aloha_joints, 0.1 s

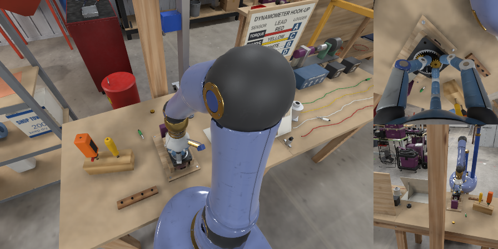R joints 9 6 11 138 -2 37 -98, 352 10 116, 0 0 -100, -20 98 0, 21, tips 0 -18 146, 17 8 146, -16 9 146. Torso joints 593. Base. Camera 11 121 733, 59 -25 -77, -39 -92 0
[0.160, 0.100, 0.197, 2.402, -0.028, 0.640, -1.709, 0.15, 0.000, -0.018, 0.146, 0.017, 0.008, 0.146, -0.016, 0.009, 0.146, 0.593, 0.000, 0.000, 0.000]

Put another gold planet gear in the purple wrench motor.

[0.160, 0.099, 0.197, 2.402, -0.028, 0.640, -1.709, 0.16, 0.000, -0.020, 0.146, 0.019, 0.009, 0.146, -0.017, 0.010, 0.146, 0.593, 0.000, 0.000, 0.000]
